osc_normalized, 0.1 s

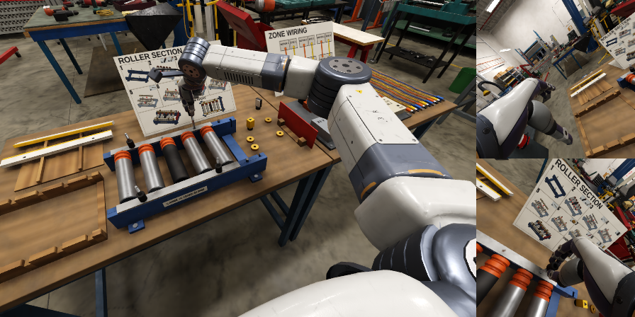R 723 -163 160, 0 0 -100, 100 0 0, 12, tips 16 33 125, 24 60 126, 6 60 125, -10 43 56, -22 42 51. L 441 395 374, 42 0 -91, -91 0 -42, 96, tips 15 12 123, 21 -106 124, 4 -106 125, -13 -107 122, -28 -104 102. Base. Camera 121 -36 544, 61 -31 -72, -45 -89 0

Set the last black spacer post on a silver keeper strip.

[-0.004, -0.006, -0.006, 0.000, 0.000, 0.000, 1.00, 0.000, 0.000, 0.000, 0.000, 0.000, 0.000, 0.000, 0.000, 0.000, 0.000, 0.000, 0.000, 0.000, 0.000, 0.000, 0.000, 0.000, 0.000, 0.000, 0.000, 0.000, -1.00, 0.000, 0.000, 0.000, 0.000, 0.000, 0.000, 0.000, 0.000, 0.000, 0.000, 0.000, 0.000, 0.000, 0.000, 0.000, 0.000, 0.000, 0.000]
